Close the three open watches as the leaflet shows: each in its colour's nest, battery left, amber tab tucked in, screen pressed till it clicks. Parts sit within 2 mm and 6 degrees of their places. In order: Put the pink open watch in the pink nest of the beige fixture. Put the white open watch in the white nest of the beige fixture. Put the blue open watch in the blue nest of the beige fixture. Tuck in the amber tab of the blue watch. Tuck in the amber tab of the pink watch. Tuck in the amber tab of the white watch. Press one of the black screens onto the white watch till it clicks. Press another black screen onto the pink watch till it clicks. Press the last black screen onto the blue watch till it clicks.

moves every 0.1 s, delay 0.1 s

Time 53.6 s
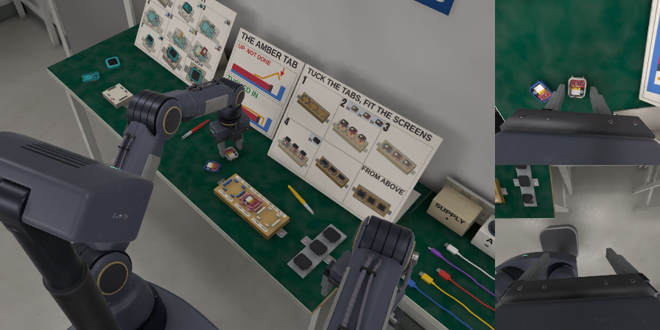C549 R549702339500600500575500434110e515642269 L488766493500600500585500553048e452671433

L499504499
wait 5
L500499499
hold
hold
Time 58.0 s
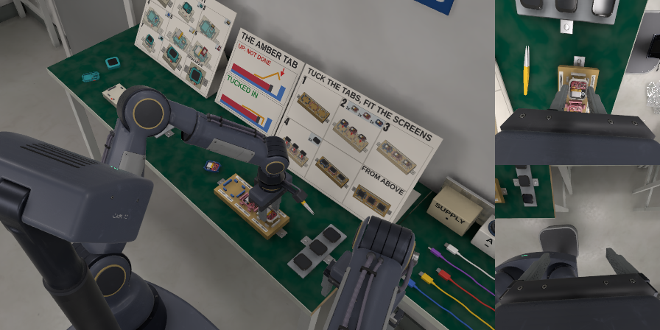C549 R549702339500600500575500434110e515642269 L516759431500600500428500430037e449659424

hold
L499499500
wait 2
L499501501
L498503501
L498507501
L499510500
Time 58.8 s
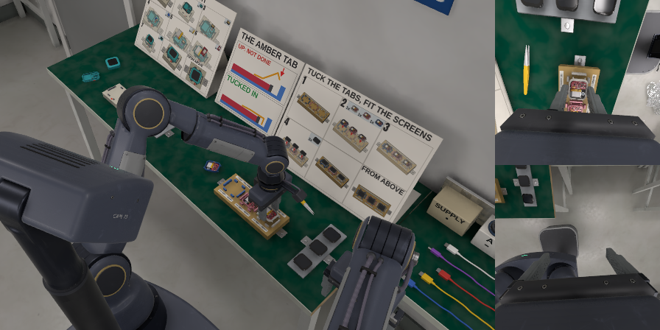C549 R549702339500600500575500434110e515642269 L515759432500600500429500430037e449659425

L499508500
L499504500
hold
hold
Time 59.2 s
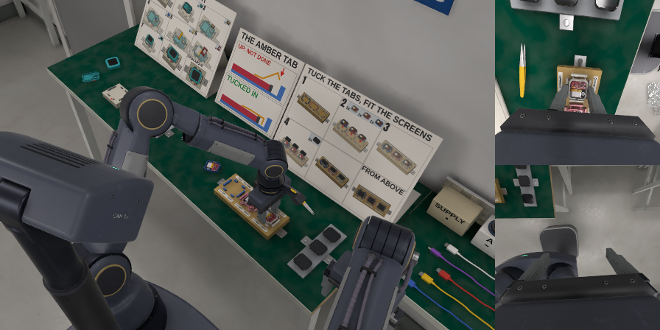C549 R549702339500600500575500434110e515642269 L515763432500600500428500430037e450661425

L499501500500500500514
L499501500500500500511
hold
hold
L498501498
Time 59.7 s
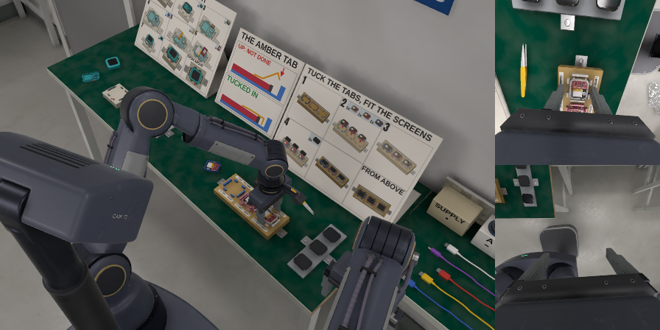C549 R549702339500600500575500434110e515642269 L516763432500600500428500430050e450661425

L498499498
L499496500
L497491503500499500500
L492487508500497500500
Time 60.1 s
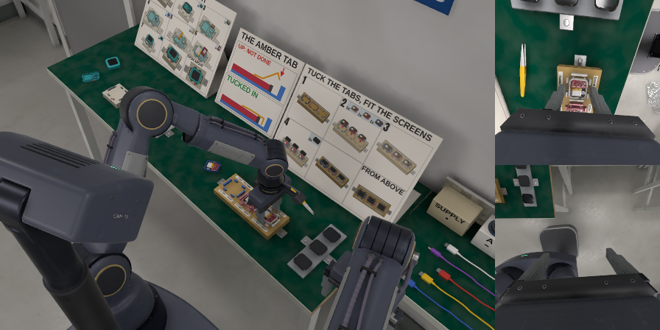C549 R549702339500600500575500434110e515642269 L515762432500600500429499430048e450661425

L483489518500494500500
L473494530500491500500
L467498537500489500500
L464498540501488500500
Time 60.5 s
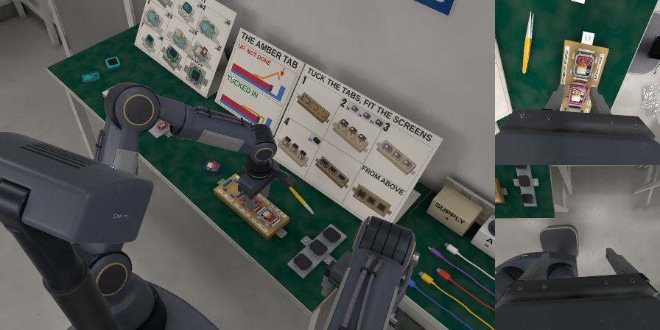C549 R549702339500600500575500434110e515642269 L506758442499600499437499423048e443658426

L463499542501487500500
L463500543500487500500
L463500542500487500500
L464499540500487500500
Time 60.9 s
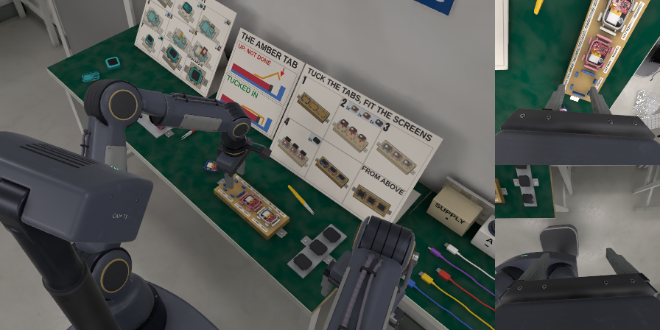C549 R549702339500600500575500434110e515642269 L491758461500600500453500412048e434658428

L466501538500488500500
L470505534500490500500
L480510522500493500500
L489512512501496500500
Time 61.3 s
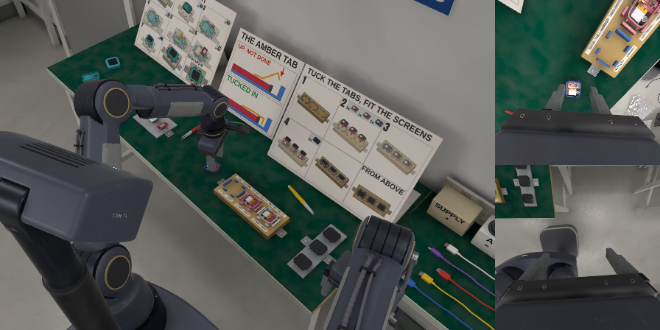C549 R549702339500600500575500434110e515642269 L478759476500600499467499405048e428661431

L495510504
L498506500
L500502499
hold
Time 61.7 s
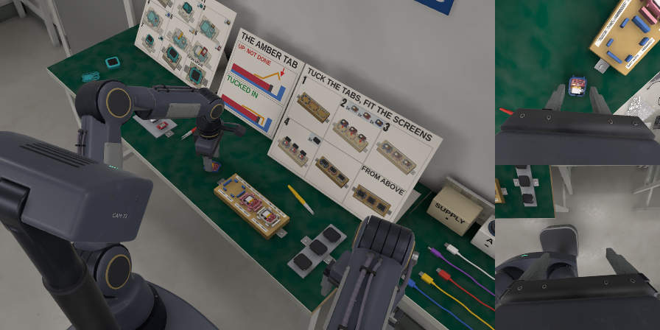C549 R549702339500600500575500434110e515642269 L475764479500600500471500404048e427663433

hold
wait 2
L499503500500501500500
L499507500500502500500
L499509499500502500500
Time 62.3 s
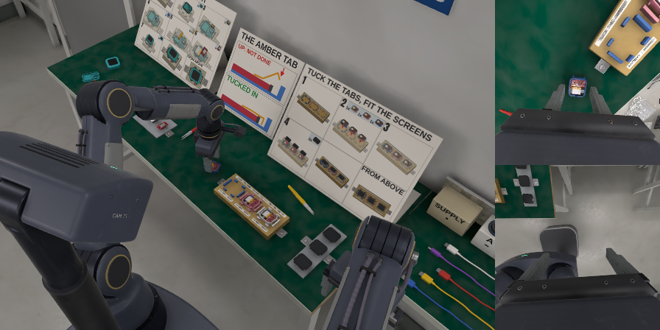C549 R549702339500600500575500434110e515642269 L475764479500600500470500405048e428663434

L500508499
L500504499500501500500
hold
hold
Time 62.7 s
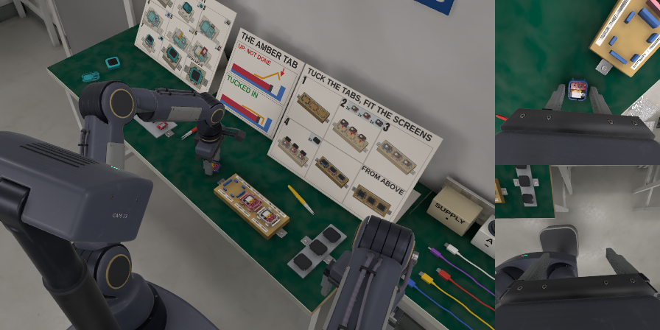C549 R549702339500600500575500434110e515642269 L475768479500600500468500405048e428665435

L500499499500500500482
hold
hold
hold
hold
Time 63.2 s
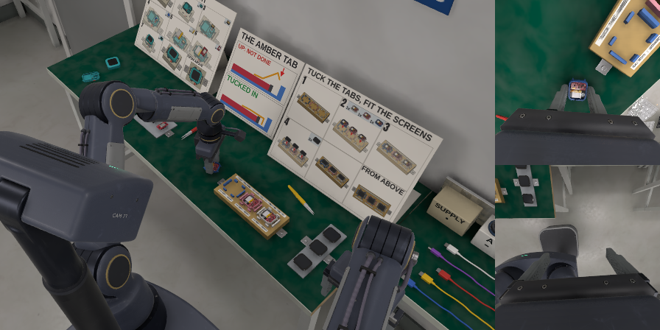C549 R549702339500600500575500434110e515642269 L475768479500600500468500405037e428665435

hold
L499497500
L499493500500500500504
L501484497500501500500
L505473493500503500500
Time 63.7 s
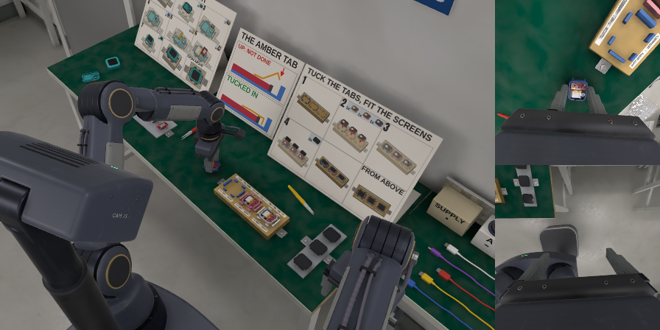C549 R549702339500600500575500434110e515642269 L475766479500600499468499405037e428665434

L512472482500510500500e496488489
L522480468500518500500e499489490
L528491460500523500500
L531497457500525500500
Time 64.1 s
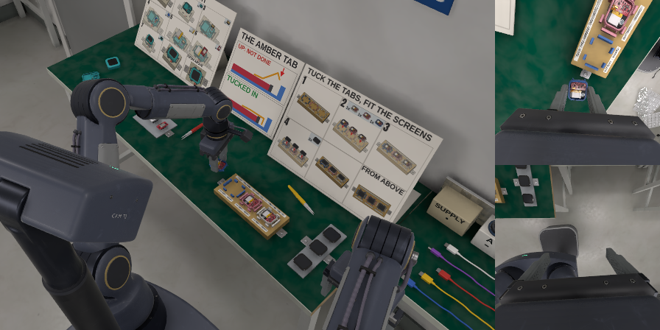C549 R549701339500600500575500434110e515642269 L482756469500600500449500414037e427659430

L525502464500520500500
L515505478500512500500
L507506490500506500500
L502505496
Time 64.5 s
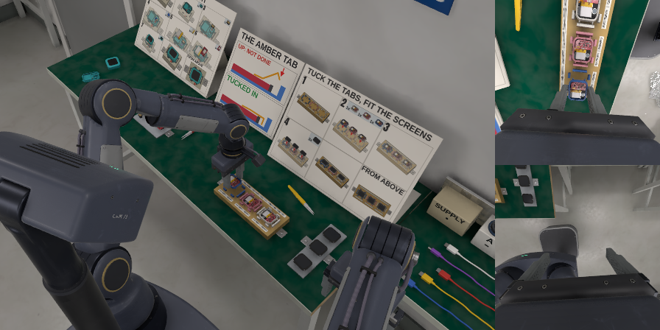C549 R549702339500600500575500434110e515642269 L491757457499600500430500429037e431658428

hold
hold
hold
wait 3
L500501499
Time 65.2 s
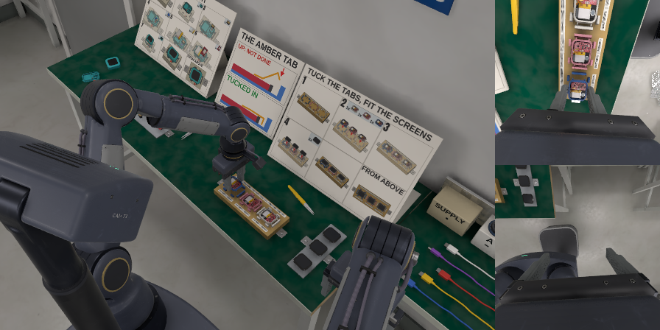C549 R549702339500600500575500434110e515642269 L492758456499600500429500430037e432658429

L500504499
L499507499
L499509499
L499508499
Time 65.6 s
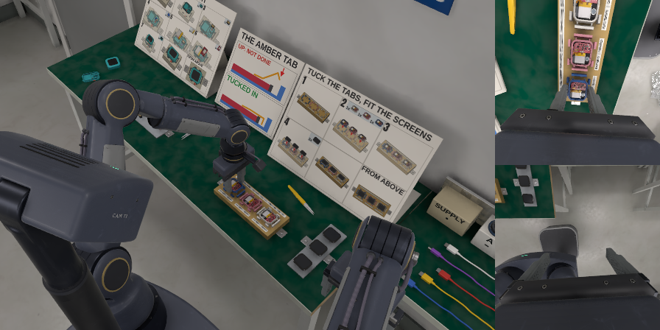C549 R549702339500600500575500434110e515642269 L492760456499600500429500430037e432659429

L500504500
L500501500
hold
L499501499
hold
L499501499500500500514
L499501499500500500509
